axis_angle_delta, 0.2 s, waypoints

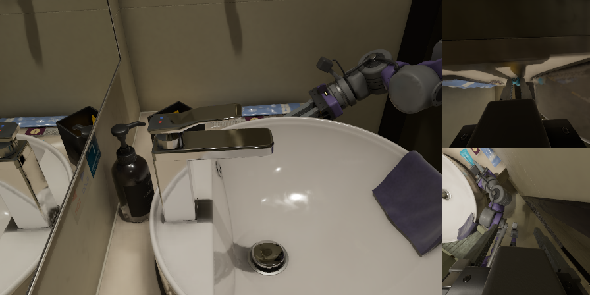R 485 -85 1111, 0 0 -100, 0 -100 0, 80. L 675 143 813, 55 67 -50, -77 63 0, 15. Camera 274 719 1319, 56 -55 -62, -73 -69 -4

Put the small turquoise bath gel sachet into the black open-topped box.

left position: 0.1 0.2 1.4; rotation: -0.79 -0.54 0.29 4.3; gripper: 1.0
